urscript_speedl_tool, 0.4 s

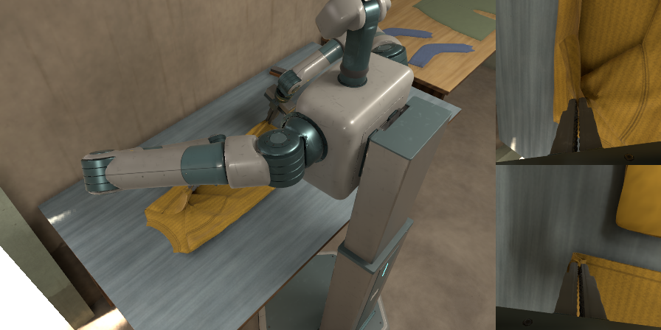R 59 1136 1329, -27 93 26, 66 37 -65, 5. L -222 1068 910, -42 88 21, 79 47 -39, 4. Base. Camera 1185, -2 73 68, 100 3 0

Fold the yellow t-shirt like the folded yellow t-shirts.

speedl(in_tool([-0.002, 0.020, 0.010, 0.12, 0.00, 0.00]), a=5) # right
rq_move(250) # right
speedl(in_tool([-0.018, 0.079, 0.037, 0.12, -0.12, -0.19]), a=5) # left
rq_move(251) # left
set_base([0.000, 0.000, 0.000])
